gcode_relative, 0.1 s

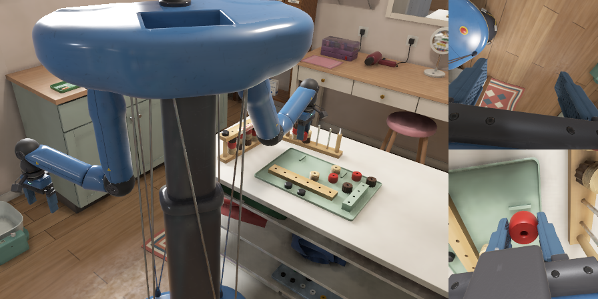R 384 -589 918, 0 1 -100, 62 -78 0, 38. L 220 471 864, 0 0 -100, 64 77 0, 94. Base. Camera -1007 152 1768, 82 -23 -52, -26 -97 2

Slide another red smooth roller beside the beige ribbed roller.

T1 G91 G1 X13.0 Y-5.0 Z8.8 A0.0 B0.1 C0.2 S28.4
